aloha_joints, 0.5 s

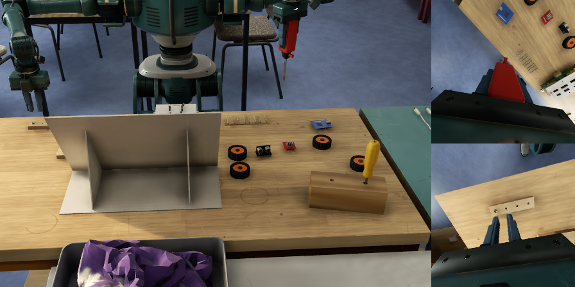R joints 67 89 -75 111 -93 83 21, 360 -444 76, 0 0 -100, -2 100 0, 17. L joints 42 96 -13 128 -67 110 75, 275 376 264, 0 0 -100, 58 -81 0, 42. Torso joints 404. Base. Camera 1806 93 844, -84 3 -54, 3 100 0
[0.733, 1.669, -0.220, 2.228, -1.176, 1.923, 1.306, 0.38, 1.173, 1.547, -1.312, 1.934, -1.630, 1.442, 0.366, 0.15, 0.404, 0.000, 0.000, 0.000]

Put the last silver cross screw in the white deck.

[0.734, 1.668, -0.217, 2.227, -1.175, 1.927, 1.307, 0.29, 1.095, 1.550, -1.365, 1.871, -1.665, 1.314, 0.310, 0.15, 0.404, 0.000, 0.000, 0.000]
